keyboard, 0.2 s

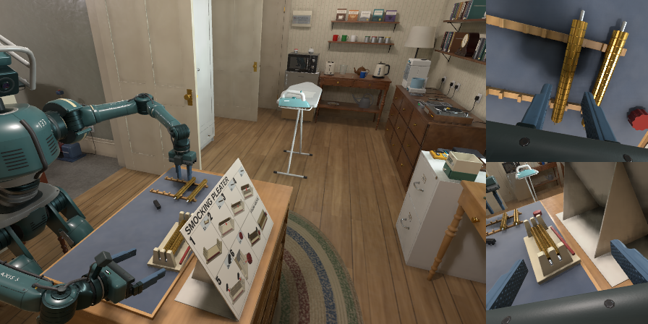R -246 575 533, 55 28 79, 82 0 -57, 110. L -246 614 1063, 0 100 0, 95 -1 -32, 40. Base. Camera 1534, 1 45 89, 100 -2 0

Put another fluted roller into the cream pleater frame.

L> a1 f33 w2 z3
